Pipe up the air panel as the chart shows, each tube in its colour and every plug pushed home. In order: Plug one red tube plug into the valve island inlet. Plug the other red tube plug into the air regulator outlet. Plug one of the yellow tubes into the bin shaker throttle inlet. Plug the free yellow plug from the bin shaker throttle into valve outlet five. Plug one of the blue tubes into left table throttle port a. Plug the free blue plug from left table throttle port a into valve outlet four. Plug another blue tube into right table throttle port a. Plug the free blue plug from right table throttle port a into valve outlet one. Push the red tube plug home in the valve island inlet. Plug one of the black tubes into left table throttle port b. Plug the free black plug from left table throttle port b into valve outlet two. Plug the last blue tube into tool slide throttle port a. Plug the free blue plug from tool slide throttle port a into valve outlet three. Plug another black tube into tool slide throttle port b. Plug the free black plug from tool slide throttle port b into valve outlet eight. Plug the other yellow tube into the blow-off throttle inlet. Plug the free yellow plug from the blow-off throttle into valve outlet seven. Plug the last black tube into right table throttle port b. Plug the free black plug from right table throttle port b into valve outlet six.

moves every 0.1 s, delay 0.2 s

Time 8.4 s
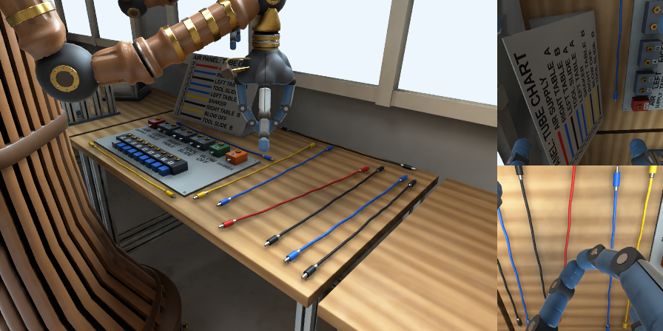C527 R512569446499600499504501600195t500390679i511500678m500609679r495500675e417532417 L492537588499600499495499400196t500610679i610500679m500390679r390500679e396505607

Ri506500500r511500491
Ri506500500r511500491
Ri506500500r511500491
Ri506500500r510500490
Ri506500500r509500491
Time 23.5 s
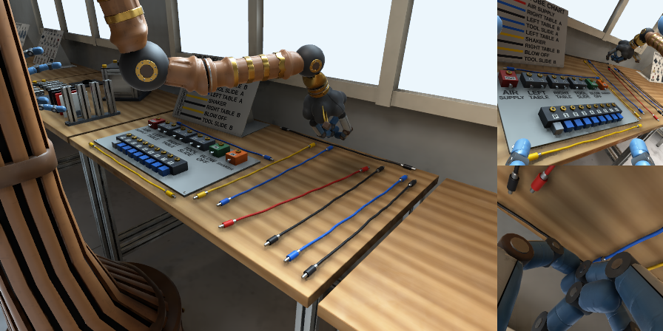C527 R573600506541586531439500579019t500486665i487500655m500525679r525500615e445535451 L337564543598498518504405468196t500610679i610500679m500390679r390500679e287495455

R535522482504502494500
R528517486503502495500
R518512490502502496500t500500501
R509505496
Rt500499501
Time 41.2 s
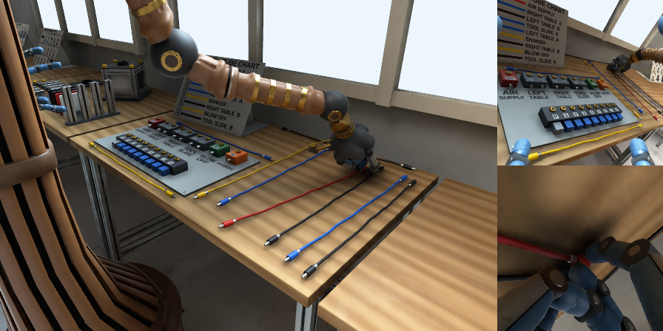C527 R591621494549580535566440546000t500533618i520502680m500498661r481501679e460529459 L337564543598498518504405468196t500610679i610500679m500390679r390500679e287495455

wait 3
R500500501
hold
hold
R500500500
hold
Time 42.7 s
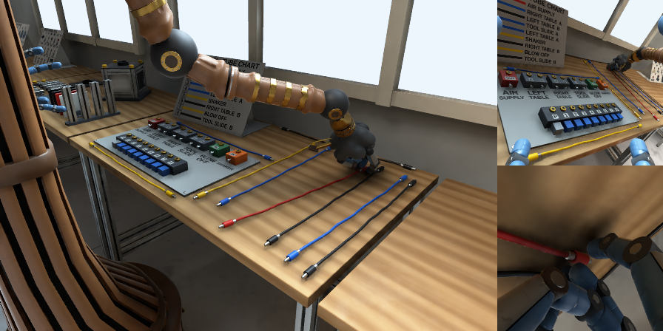C527 R592619494549580534566440546000t500533619i524500681m500498661r481502680e460530459 L337564543598498518504405468196t500610679i610500679m500390679r390500679e287495455

R500494499t500501502
R499496499t500501503
R499498500
Rt500501504
hold
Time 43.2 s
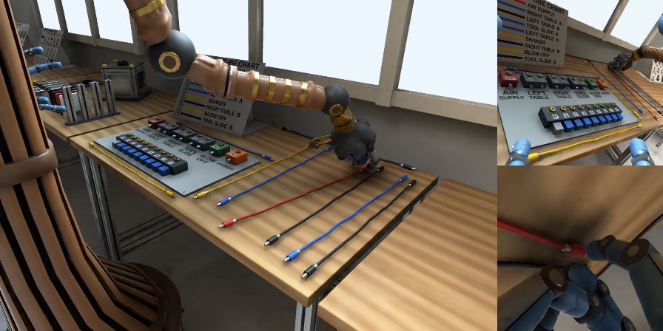C527 R592617494549580534566440546000t500533618i522500681m500498661r482502680e459530459 L337564543598498518504405468196t500610679i610500679m500390679r390500679e287495455

Rt500501501
Rt500501500i494500500r506498499
hold
Rt500501501r506499499
Rt500501502i493500498r505500499
Rt500501503i493500498
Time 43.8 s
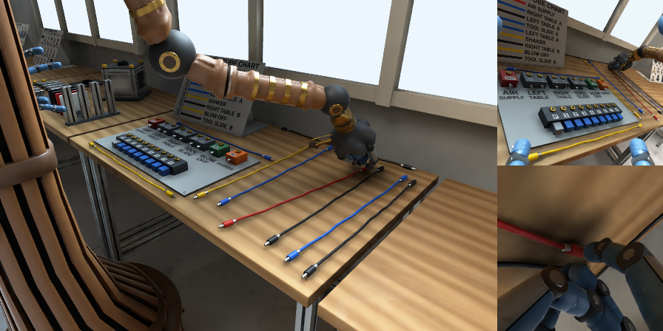C527 R592617494549580534566440546000t500533618i518500681m500498660r486500680e459530459 L337564543598498518504405468196t500610679i610500679m500390679r390500679e287495455

Rt500501504
hold
hold
Rt500501501
Rt500501500
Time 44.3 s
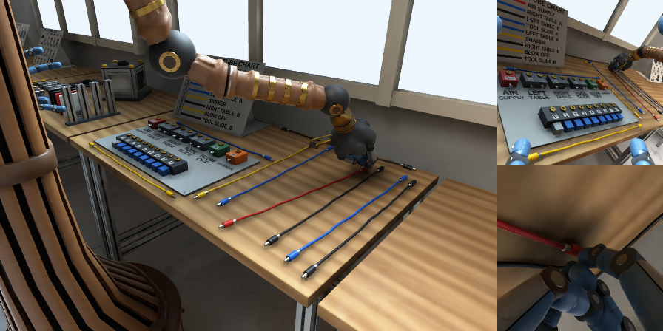C527 R592617494549580534566440546000t500533618i510500679m500498660r490500679e459530459 L337564543598498518504405468196t500610679i610500679m500390679r390500679e287495455

hold
Rt500501501
Rt500501502
Rt500501503i506500501r494500501
Rt500501504
Ri506500501r494500501
Ri506500501r494500501
Rt500501501i506500500r494500500
Rt500501500i506500500r494500500
Ri506500500r494500500
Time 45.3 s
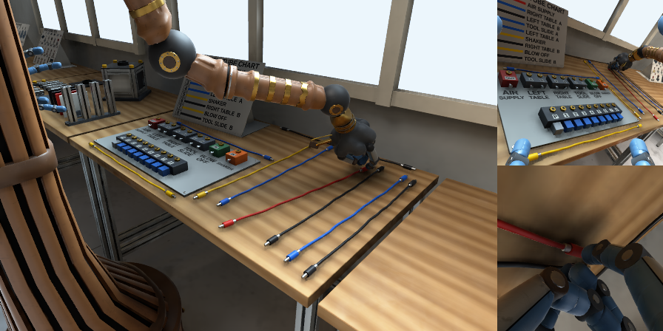C527 R592617494549580534566440546000t500533619i516500680m500498661r484500680e459530459 L337564543598498518504405468196t500610679i610500679m500390679r390500679e287495455

Rt500501501i502500499r497500499
Rt500501502r499500499
Rt500501503
Rt500501504
hold
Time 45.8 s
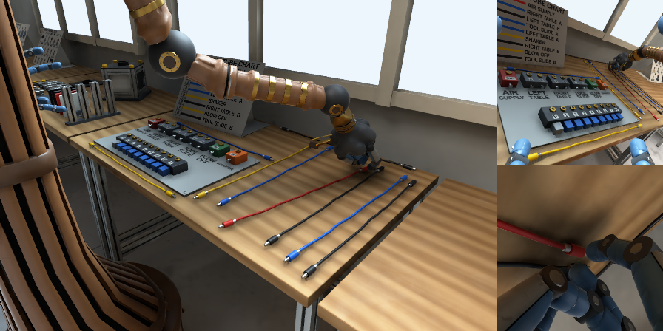C527 R592617494549580534566440546000t500533618i522500679m500498660r478500679e459530459 L337564543598498518504405468196t500610679i610500679m500390679r390500679e287495455

hold
R499500500t500500501
R499501500t500501500
R499502500
R499503500t500501501m500492494
R499503500t500501502
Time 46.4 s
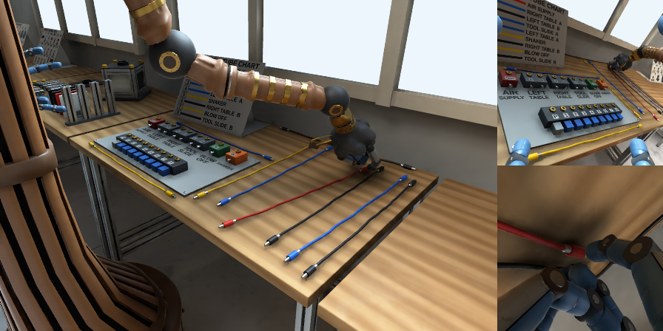C527 R592617494549580534566440546000t500533618i522500679m500497660r478500679e459530459 L337564543598498518504405468196t500610679i610500679m500390679r390500679e287495455

R500503500t500501503
R500503500t500501504
R499503500
R498503500
R498502500t500501501m500492495
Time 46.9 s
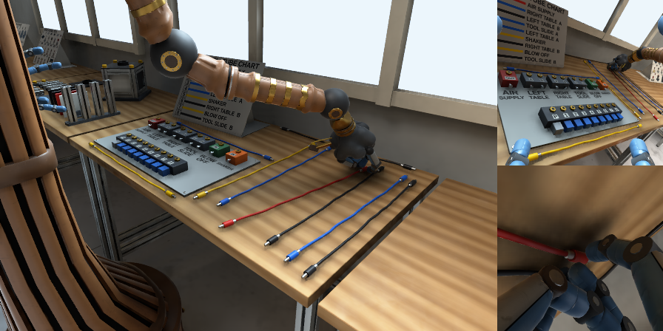C527 R592620494549580534566440546000t500533618i522500679m500497660r478500679e460529459 L337564543598498518504405468196t500610679i610500679m500390679r390500679e287495455

Rt500501500
Ri501499500
Rt500501501r500499501
Rt500501502i502498500m500492494r500498501
Rt500501503i494499500r506499500
Rr506498500
Rt500501504
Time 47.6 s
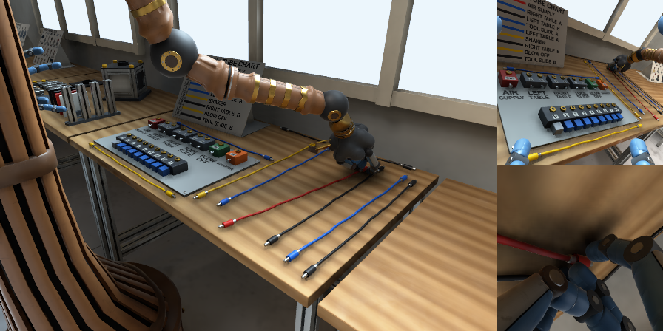C527 R591621494549580534566440546000t500533618i522500679m500497660r478500679e460529459 L337564543598498518504405468196t500610679i610500679m500390679r390500679e287495455

Ri494500499r506498499
Rt500501500i494500499r506498499
Ri494500499r506497499
Ri494500499r506497499
Rt500501501r506497499
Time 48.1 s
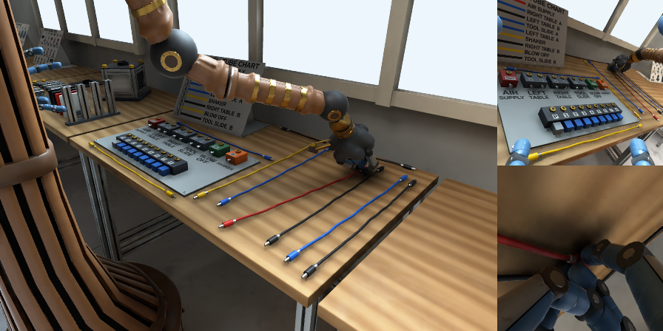C527 R591621494549580534566440546000t500533619i515500679m500497660r485500679e460529459 L337564543598498518504405468196t500610679i610500679m500390679r390500679e287495455

Rt500501502i494501499
Rt500502503r507498498
Ri493501498r510498496
Rt500501504i489501495r513498493
Ri487500493
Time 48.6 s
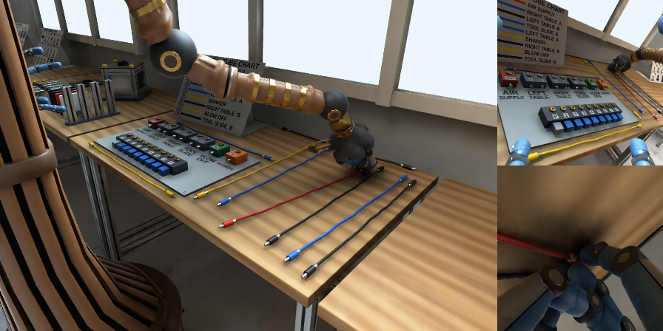C527 R591620494549580534566440546000t500533618i514500681m500497660r487500681e460530459 L337564543598498518504405468196t500610679i610500679m500390679r390500679e287495455

Rt500501501
R500500501t500501500i487499493r513498493
R500499500
R500496501
R499493501
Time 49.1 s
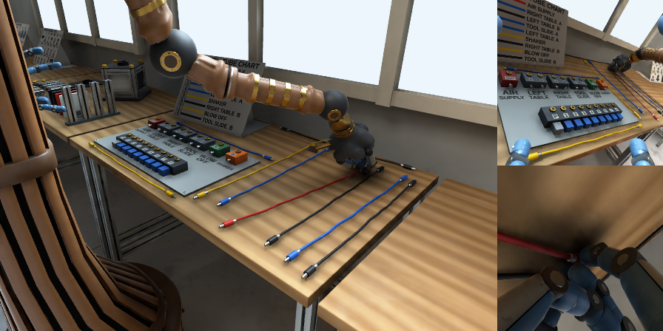C527 R591620494549580534566440546000t500533618i513500681m500497660r487500681e460530459 L337564543598498518504405468196t500610679i610500679m500390679r390500679e287495455

R499489500
R498485498
R497482497
R496480497
R497482497
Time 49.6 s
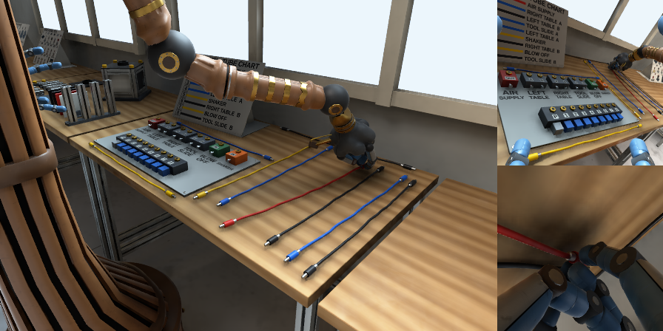C527 R591616494549580534566440546000t500533618i513499681m500497660r487498681e458530459 L337564543598498518504405468196t500610679i610500679m500390679r390500679e287495455

R498486498
R498493498
hold
hold
R500499500
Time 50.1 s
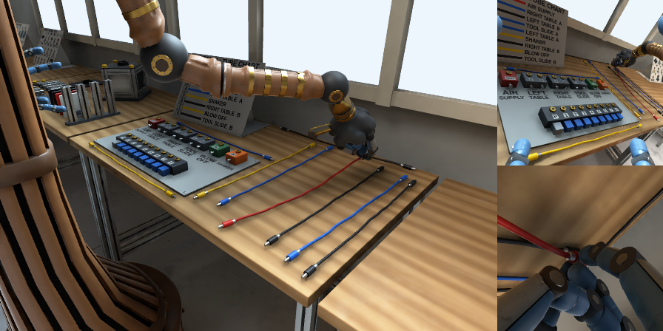C527 R590608493549580534566440546000t500533618i513499681m500497660r487498681e454532457 L337564543598498518504405468196t500610679i610500679m500390679r390500679e287495455

hold
hold
hold
hold
R493495506498502502500
R487489514497503504500
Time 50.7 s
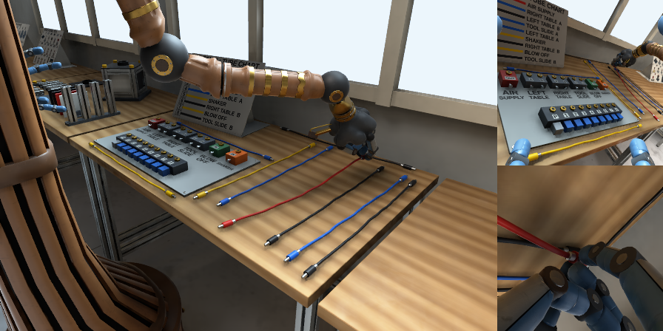C527 R590608493549580534566440546000t500532618i513499681m500497660r487498681e455532457 L337564543598498518504405468196t500610679i610500679m500390679r390500679e287495455

R480484522495504507500
R476481526494505509500
R475480528494506510500
R474481526494506511500
R475482526494506511500
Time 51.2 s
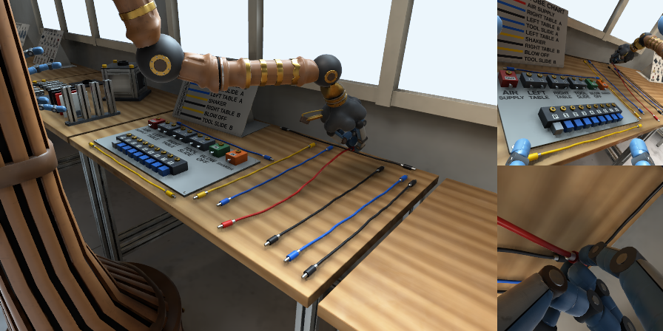C527 R582603501543587526574450545000t500533618i513499681m500497660r487498681e451532459 L337564543598498518504405468196t500610679i610500679m500390679r390500679e287495455

R476483525494506510500
R475485525495506510500e503493521
R474486526496506510500
R474489526496507510500
R474492524496507510500
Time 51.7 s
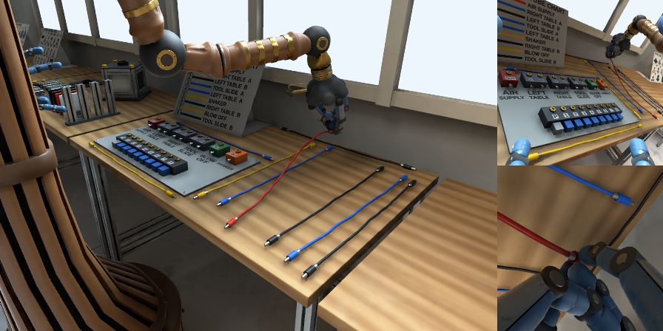C527 R569594514529595513586469540000t500533618i513499681m500497660r487498681e452530467 L337564543598498518504405468196t500610679i610500679m500390679r390500679e287495455

R474492524497506509500
R473492522497506509500
R471493519497506509500
R470494516497507509500
R469494515498507509500
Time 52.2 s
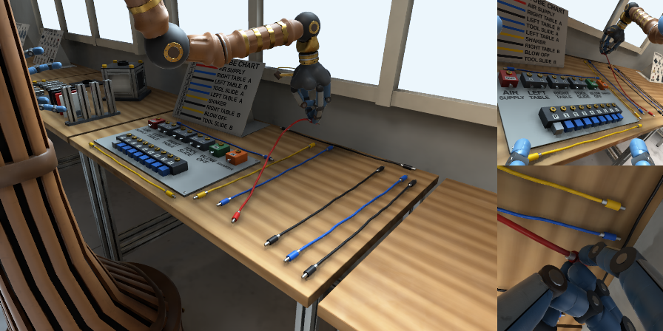C527 R554589527514599505594486530000t500533618i513499681m500497660r488499681e453527476 L337564544598498518504405468196t500610679i610500679m500390679r390500679e287495455

R468494513498507509500
R467495510499506509500
R466496508499507509500
R464496506499507508500
R462495505499507508500
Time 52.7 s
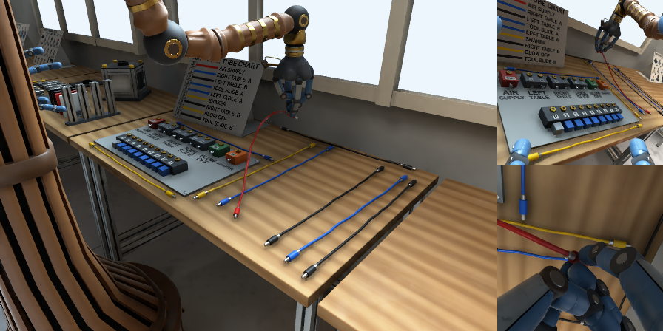C527 R537586535499600500598501518000t500533618i513499681m500497660r488499681e450526480 L337564544598498518504405468196t500610679i610500679m500390679r390500679e287495455

R461495504499507508500
R460496503500507508500
R459496501500507508500
R458496499500507508500t500502504i499501499r500502499
R458498498500507508500t500501501m500492495
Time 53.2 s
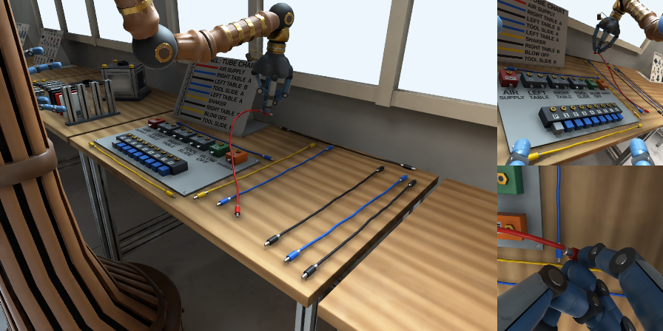C527 R516584539485599500599515504000t500533618i508499678m500496659r492498678e444529478 L337564544598498518504405468196t500610679i610500679m500390679r390500679e287495455

R459499498501507507500
R465500498501507506500m500492495e493508478
R470500497501505505500m500492494e500507475
R473501497501504505500t500502502
R475501497501504504500t500502503
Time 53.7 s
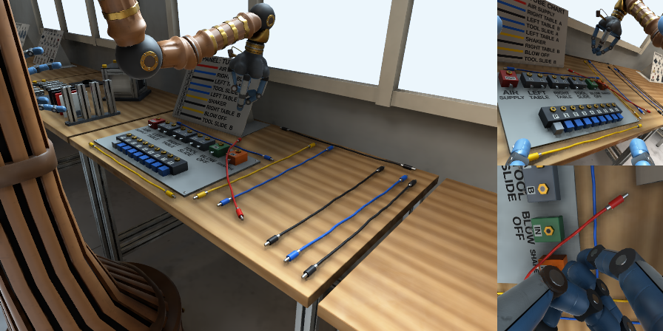C527 R494583539475597503596525491000t500532618i509500678m500496660r491500678e437533468 L337564544598498518504405468196t500610679i610500679m500390679r390500679e287495455

R479500498501504503500
R486500498500503503500t500502504
Rt500501504
Rt500501501
hold
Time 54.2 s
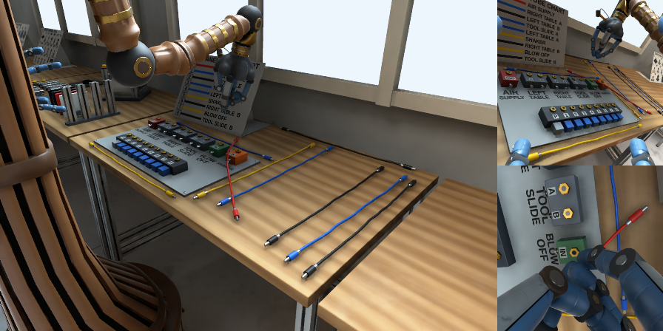C527 R482583538470595506594531484000t500533618i509500678m500497660r491500678e434535459 L337564543598498518504405468196t500610679i610500679m500390679r390500679e287495455

Rt500501500
Rt500501501
Rt500501502
R500500498t500501503
Rt500502504
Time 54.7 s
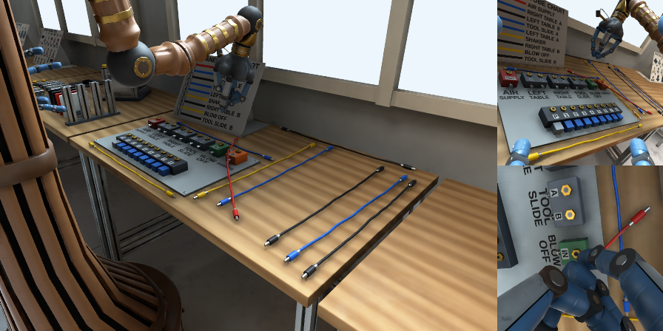C527 R482583538469595506594532484000t500533618i509500678m500496659r491500678e434535460 L337564543598498518504405468196t500610679i610500679m500390679r390500679e287495455

hold
hold
Rt500501501m500492495
Ri506500501r494500501
R500499499
Rt500501501r494500501
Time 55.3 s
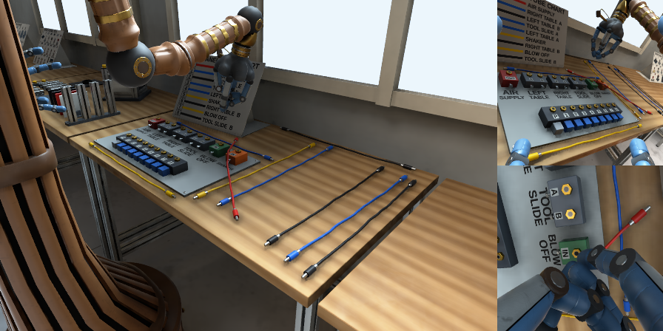C527 R482583538469595506594532484000t500533619i509500678m500497660r491500678e434535459 L337564543598498518504405468196t500610679i610500679m500390679r390500679e287495455

Rt500501502i506500501m500492494r494500501
Rt500501503i506500501r494500500
Rt500501504i506500500r494500500
Ri506500500m500492494r494500500
Ri506500500r494500500
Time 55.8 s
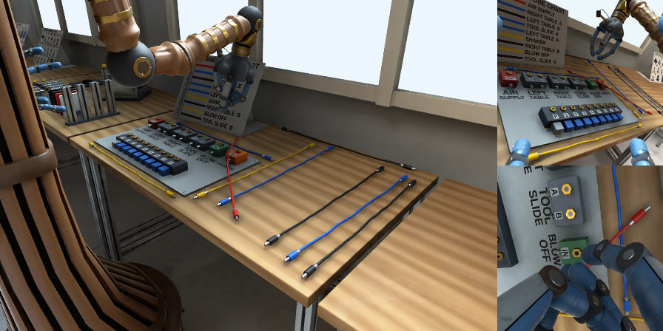C527 R482583538469595506594532484000t500533618i517500679m500497660r483500679e434535459 L337564543598498518504405468196t500610679i610500679m500390679r390500679e287495455

Rt500501501i505500500
Rt500501500
hold
Rt500501501
Rt500501502
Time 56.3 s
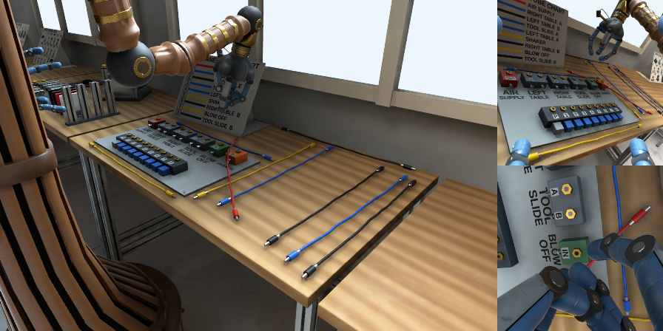C527 R482583538469595506594532484000t500533618i525500679m500497660r475500679e434535459 L337564543598498518504405468196t500610679i610500679m500390679r390500679e287495455

R500500496500501499500t500501500m500497498
R501500487500503496500t500501501
R503501477499505494500t500501502
R505503467498508491500m500497498
R507504460498510489500t500500499m500497498
R507505458497511489500m500497498
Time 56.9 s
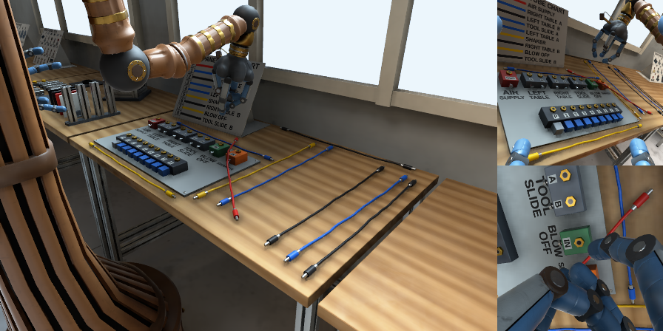C527 R483584531476597506594525478000t500533618i525500679m500498661r475500679e432536454 L337564544598498518504405468196t500610679i610500679m500390679r390500679e287495455

R506506458496511489500
R506507459496511490500
R506508459495511490500t500501500
R505508461495512490500t500501501
R504508463495512490500t500501502
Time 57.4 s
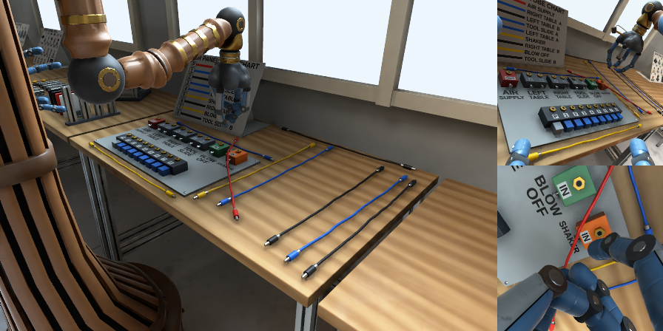C527 R487587508497600502591504458000t500533618i525500679m500498661r475500679e425537431 L337564543598498518504405468196t500610679i610500679m500390679r390500679e287495455

R505509464494512491500
R506510464494512492500t500501502
R505510465494512492500t500501503
R504510466493512492500t500500499m500497498
R504511466493512493500t500499500m500497498
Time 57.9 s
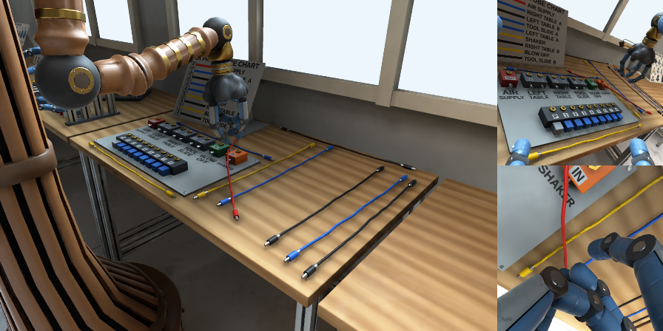C527 R490592488513599491578484439000t500533618i525500679m500498661r475500679e419535414 L337564543598498518504405468196t500610679i610500679m500390679r390500679e287495455

R504512466493512493500m500497498
R503513468493513494500t500500499
R503513468493513494500t500501500m500497498
R503514469492513494500t500501501
R503514469492513495500t500501502
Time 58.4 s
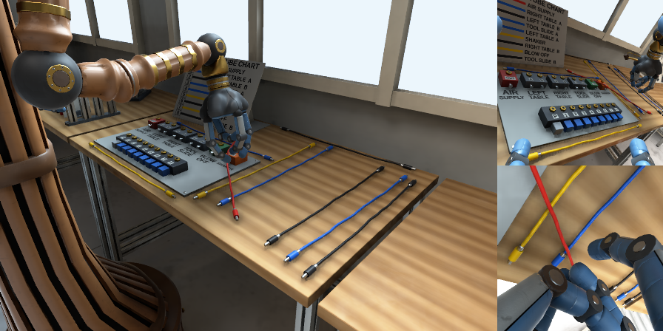C527 R492599469521594474558467426000t500532618i525500679m500498661r475500679e414532406 L337564543598498518504405468196t500610679i610500679m500390679r390500679e287495455

R503515469492513496500t500501502
R503516469492513496500t500501502
R503517471492514497500t500501503
R502518472493514497500t500500499m500497498
R502518473493514497500t500499500m500497498
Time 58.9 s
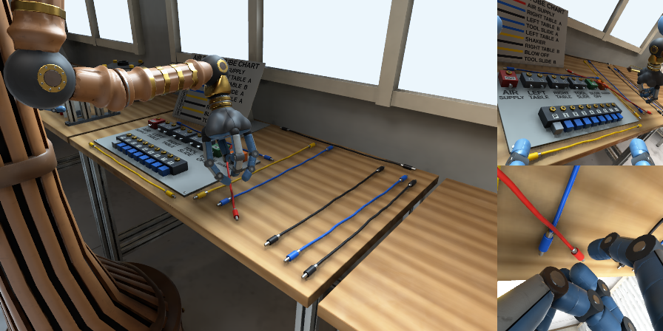C527 R494607451520587456535451420000t500533619i525500679m500499661r475500679e412532406 L337564543598498518504405468196t500610679i610500679m500390679r390500679e287495455

R502516475493513498500
R501512481494510499500t500500499
R500508487496506499500t500501500
R500504495t500501501m500497498
R501501499500501500500t500501502
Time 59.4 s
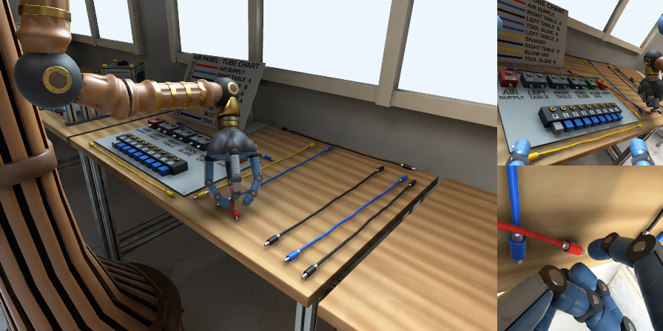C527 R494615438511581442515441421000t500533618i525500679m500498661r475500679e412533411 L337564543598498518504405468196t500610679i610500679m500390679r390500679e287495455

hold
Rt500501502
Rt500501503
Rt500500499m500497498
R500500501t500499500m500497498
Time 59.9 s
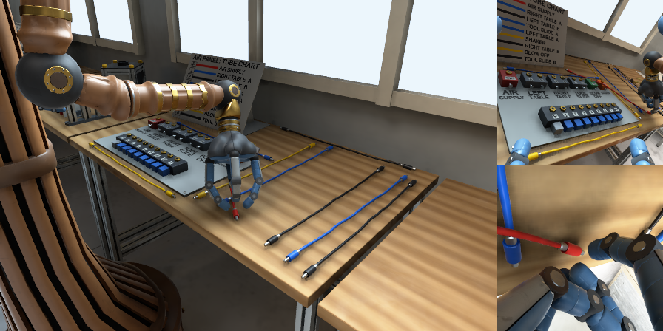C527 R494616437510580441514441421000t500533618i525500679m500498661r475500679e412533412 L337564543598498518504405468196t500610679i610500679m500390679r390500679e287495455

Rm500497498
Rt500500499
Rt500501500m500497498
Rt500501501
Rt500501502
R500501501t500501502
R500503501t500501502
R499505500t500501503
R498506500t500500499m500497498
R499506500t500499500m500497498
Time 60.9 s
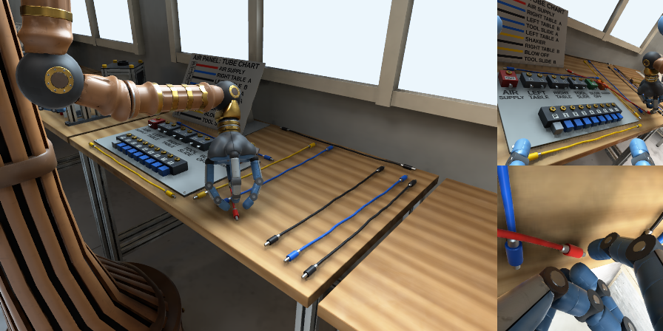C527 R494617437510580441514441421000t500533619i525500679m500499661r475500679e412533412 L337564543598498518504405468196t500610679i610500679m500390679r390500679e287495455

R499506500m500497498
R499505500t500500499
R500504501t500501500m500497498
R500502501t500501501
R500501500t500501502
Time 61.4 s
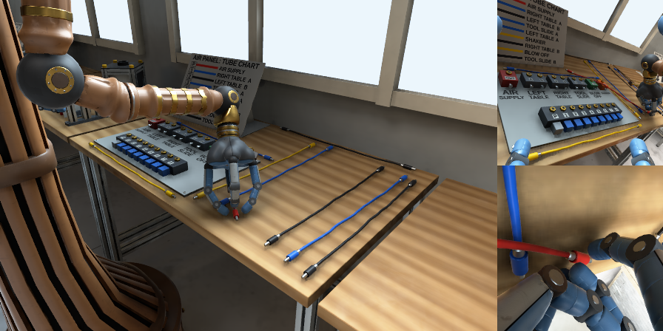C527 R494620437510580441514441421000t500533618i525500679m500498661r475500679e412534412 L337564543598498518504405468196t500610679i610500679m500390679r390500679e287495455

R500501500
Rt500501502
Rt500501503
Rt500500499m500497498
Rt500499500i498500500m500497498r502500500
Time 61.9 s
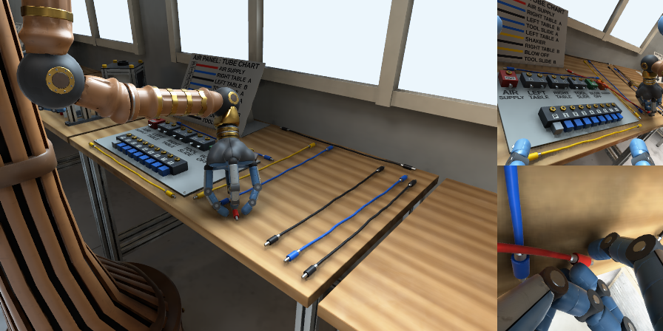C527 R494620437510580441514441421000t500534619i525500679m500499661r475500679e412534413 L337564543598498518504405468196t500610679i610500679m500390679r390500679e287495455

Rm500497498
Rt500500499
Rt500501500i498500500m500497498r502500500
Rt500501501
Rt500501502i498500500r502500500
hold
Rt500501502i498500500r502500500
Rt500501503
Rt500500499i498500500m500497498r502500500
Rt500499500m500497498
